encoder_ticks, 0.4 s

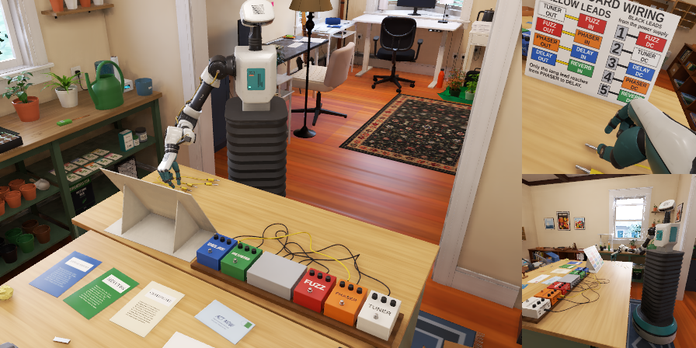R joints -4 33 111 19 -64 56, 460 -373 74, 22 31 -93, 82 -58 0, 9, tips 15 30 125, 16 64 126, 6 43 74, -10 40 66, -21 39 59. Torso joints 430. Base. Camera 2173 -51 1051, -88 3 -48, 3 100 0
2002,2425,3308,2262,1325,2683,9,15,30,125,16,64,126,6,43,74,-10,40,66,-21,39,59,430,0,0,2048

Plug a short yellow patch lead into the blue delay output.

2006,2421,3307,2259,1322,2680,9,16,29,125,15,64,126,6,43,73,-10,40,66,-21,39,59,430,-10,-12,2038
